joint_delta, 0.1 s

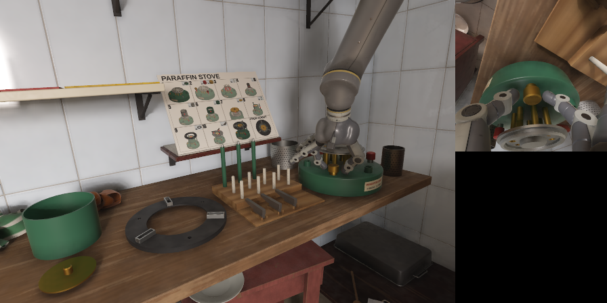R joints -15 31 -1 117 -51 24 2, 611 69 94, 34 -18 -92, 66 75 9, 40, tips 0 -33 175, 30 124 158, 0 30 178, -30 123 158. Torso joints 805. Base. Camera -77 487 355, 96 -12 -25, -14 -99 -6

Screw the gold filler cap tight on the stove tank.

R538490525518489456432499t500500500i500501499m500500500r500501499 B500500500
